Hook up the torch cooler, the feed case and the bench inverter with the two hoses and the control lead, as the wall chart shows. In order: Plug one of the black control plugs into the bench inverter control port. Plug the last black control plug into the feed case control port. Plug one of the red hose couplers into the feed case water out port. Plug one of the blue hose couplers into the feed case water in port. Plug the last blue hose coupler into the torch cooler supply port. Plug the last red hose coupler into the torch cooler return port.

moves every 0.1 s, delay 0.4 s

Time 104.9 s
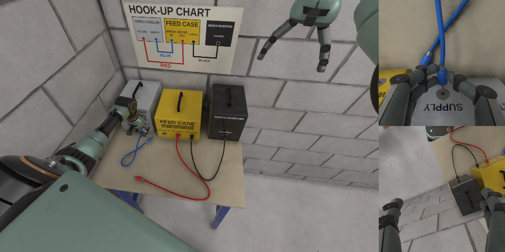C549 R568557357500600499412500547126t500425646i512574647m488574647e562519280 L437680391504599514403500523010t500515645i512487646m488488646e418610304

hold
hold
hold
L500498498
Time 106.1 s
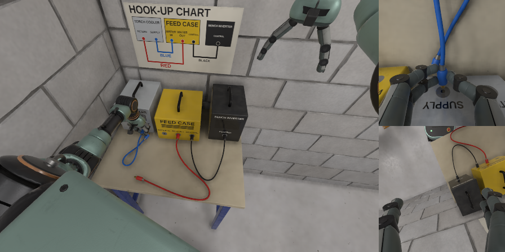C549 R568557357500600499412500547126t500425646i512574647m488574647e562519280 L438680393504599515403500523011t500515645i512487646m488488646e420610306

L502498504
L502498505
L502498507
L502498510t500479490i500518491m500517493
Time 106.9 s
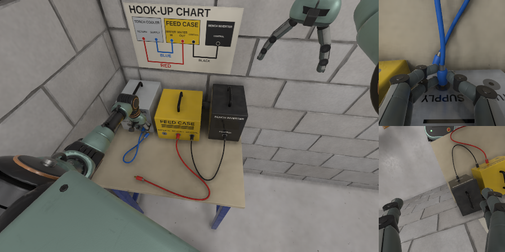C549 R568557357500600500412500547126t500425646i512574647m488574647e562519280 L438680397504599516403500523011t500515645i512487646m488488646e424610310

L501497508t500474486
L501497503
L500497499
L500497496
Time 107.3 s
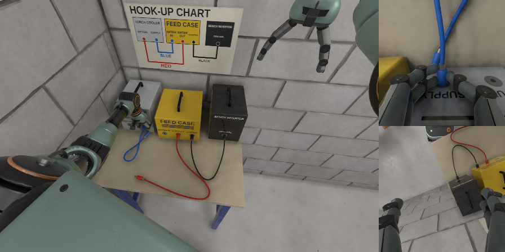C549 R568556357500600500412500547126t500425646i512574647m488574647e562520281 L439680400503599515403500523010t500515644i512487646m488488646e427608314

L500497495
hold
Lt500479490i500517493m500518492
hold
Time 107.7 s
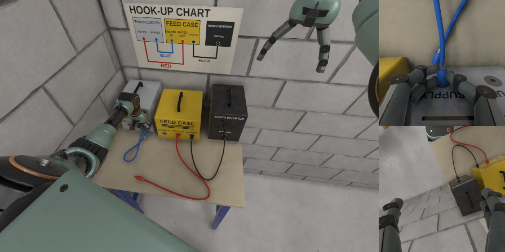C549 R568557357500600499412500547126t500425646i512574647m488574647e562520281 L438680399503599516403500523010t500515644i512487646m488488646e426609312

Lt500476488i500519492m500520491
L500498494t500474485i500521490m500522489
L500498490
L499498487
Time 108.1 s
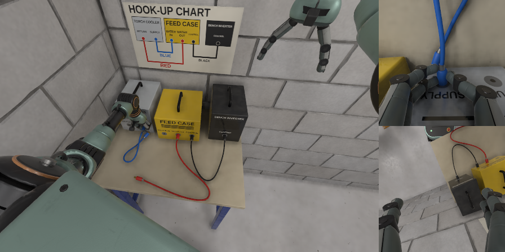C549 R568557357500600499412500547126t500425646i512574647m488574647e562519279 L438680398504599517403500523010t500515644i512487646m488488646e424609309

L498498483
L498498481
L498497484
L498498489t500479490i500517493m500518492
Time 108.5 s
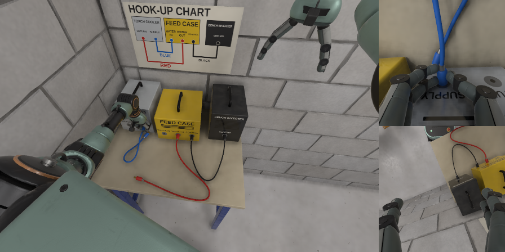C550 R568557356500600499412500547126t500425646i512574647m488574647e562519279 L438680397504598517403500523010t500515644i512487646m488488646e423610308

L499500490t500482492i500514494m500516493
L500500490
L500499491
L499498491
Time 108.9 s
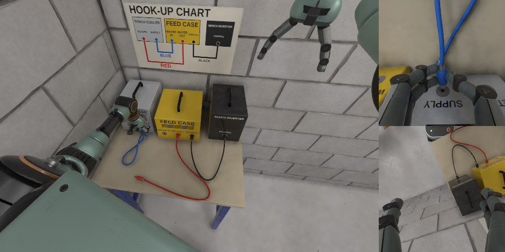C549 R568556357500600500412500547126t500425646i512574647m488574647e562519280 L437679392503599517403500523010t500514644i512487646m488488646e419611305

hold
hold
hold
hold
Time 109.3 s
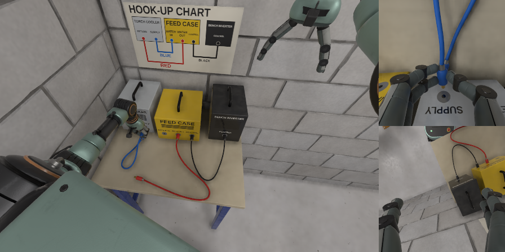C549 R568557357500600499412500547126t500425646i512574647m488574647e562519280 L437680388504599516403500523010t500515645i512487646m488488646e415611301

hold
L505496493
L511494486500499500500
L518493478
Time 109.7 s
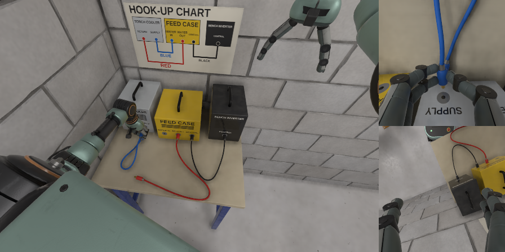C549 R568557357500600500412500547126t500425646i512574647m488574647e562519280 L437680387504599516403500523010t500515645i512487646m488488646e415611301

L527492473
L536494476499500500500
L542497482
L543500488499499500500i500515493
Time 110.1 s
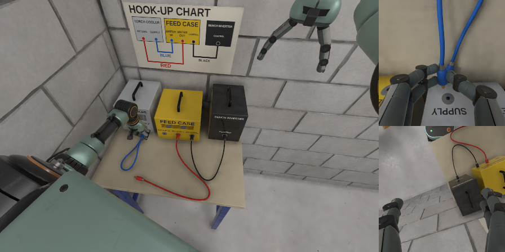C549 R568557357500600499412500547126t500425646i512574647m488574647e562519280 L440679384503599516402500522010t500515645i512487646m488488646e414611299

L537502494
L526503504
L515504513499500500500t500481491
L508503515
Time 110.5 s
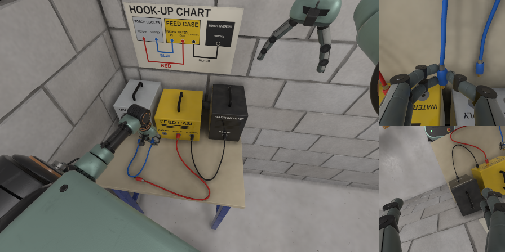C549 R568557357500600500412500547126t500425646i512574647m488574647e562519280 L454677376504599516402500522010t500515645i512487646m488488646e419617294

L504502511
L502500505
hold
hold
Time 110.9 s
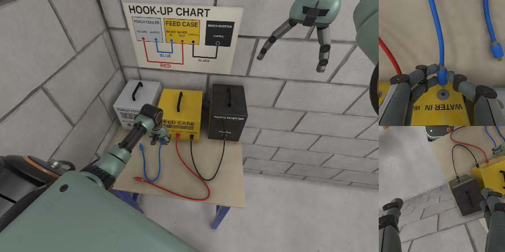C549 R568557357500600500412500547126t500425646i512574647m488574647e561519280 L466679378503599514402500521010t500515645i512487646m488488646e431621295

hold
L500499502
L499499506
L500499507500501501500
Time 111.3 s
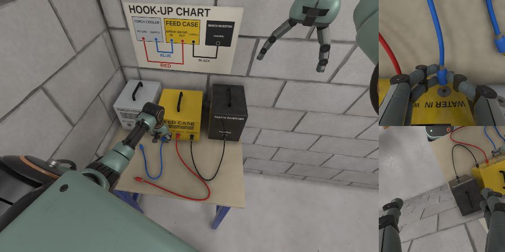C549 R568557357500600499412500547126t500425646i512574647m488574647e561519280 L467680380503599514402500521010t500515645i512487646m488488646e435621298

L500499506
L501498505500500500500
L501498505
L501498509t500479489i500517492m500518492
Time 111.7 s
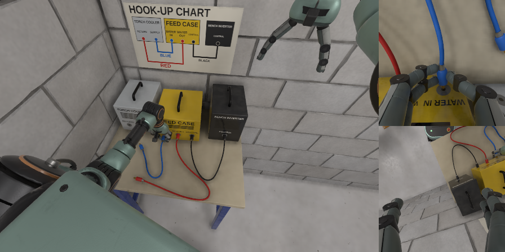C549 R568557357500600500412500547126t500425646i512574647m488574647e561519280 L467680382503599514402500521010t500515645i512487646m488488646e435620299

L502498512t500476488i500519491m500520491
L502498513t500474485i500521489m500522489
L502498515t500474486
L501499512
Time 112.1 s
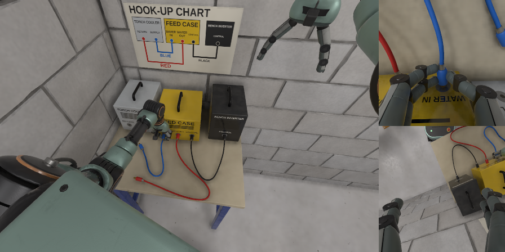C549 R568556357500600500412500547126t500425646i512574647m488574647e561519281 L467680385503599514402500522010t500515645i512487646m488488646e437620302

L501498510i500521490
L501498506
L500498501
L500498498
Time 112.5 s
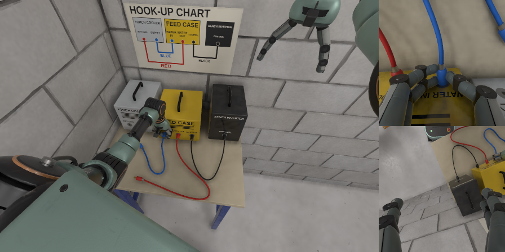C549 R568557357500600500412500547126t500425646i512574647m488574647e562520282 L467680388503599512402500522010t500514644i512486646m488488646e440618306

L500498496
L500498496
Lt500477488i500519491m500521490
Lt500482492i500515494m500516493
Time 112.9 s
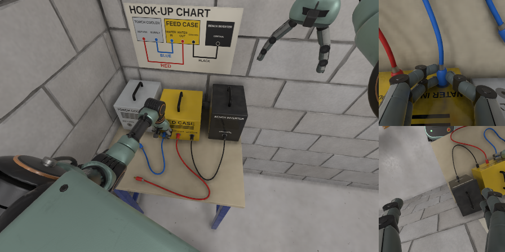C549 R568557357500600499412500547126t500425646i512574647m488574647e562520281 L467680387503599514402500522010t500514644i512487646m488488646e439618304

Lt500480490i500517493m500518492
Lt500483492i500514494m500515493
Lt500494497i500505498m500505498
Lt500501500i500499500m500499500
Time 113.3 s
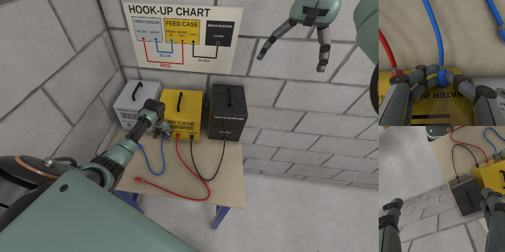C549 R568557357500600499412500547126t500425646i512574647m488574647e561519280 L467680386503599514402500522010t500514644i512487646m488488646e438619302

Lt500502500i500498500m500498500
Lt500503500i500497500m500497500
Lt500503500i500496500m500496500
Lt500506500i500494500m500492500
Lt500504501
Lm500496500
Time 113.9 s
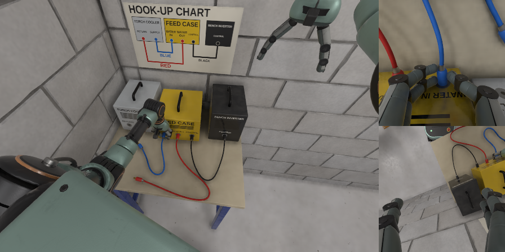C549 R568557357500600500412500547126t500425646i512574647m488574647e561519280 L467680386503599514402500522015t500517645i512485646m488486647e437619302

Li500498500
hold
Lt500501500
L500498498
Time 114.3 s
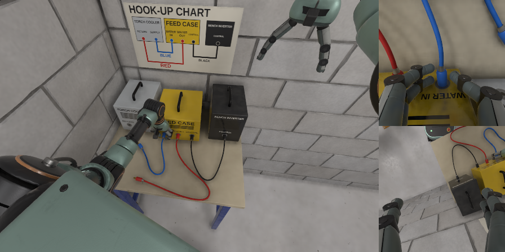C549 R568557357500600499412500547126t500425646i512574647m488574647e561519280 L467680386503599514402500522026t500522645i512480646m488479647e437619302

L500491497
L498482495500499500500
L493473491500495500500
L486467487500489499500
L473477484500477497500
L460491482499466496500
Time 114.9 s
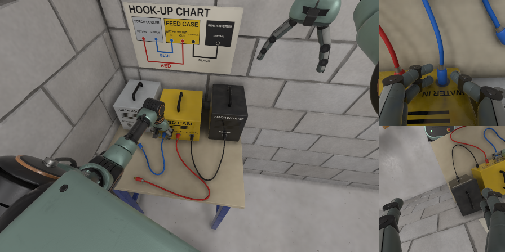C549 R568557357500600499412500547126t500425646i512574647m488574647e561519280 L467677385503599514402500521028t500523645i512478646m488478647e437619302

L455503481500462496500
L455512481501462496500
L465521484501469496500
L476527489501477497500
